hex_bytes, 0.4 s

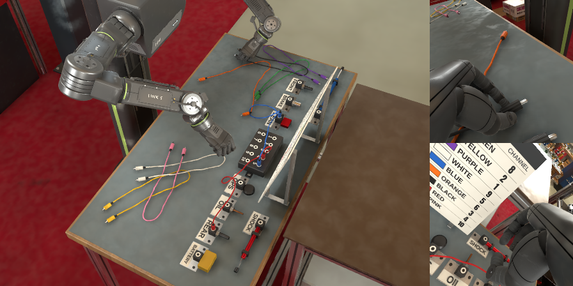R -14 1122 869, 0 100 0, 89 0 -46, 5, tips 15 26 91, 15 52 92, 5 37 62, -8 34 56, -18 32 50. L 68 1369 1576, -42 87 26, 53 1 85, 3, tips 14 -27 104, 13 -48 106, 5 -37 56, -8 -34 50, -18 -34 45. Base. Camera 1381, -2 78 63, 100 3 0

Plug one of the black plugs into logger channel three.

7FC804803800800800EFF800800800800800800800800800800800800800800800800800800800800800FF0800800800800800800800800800800800800800800800800800800
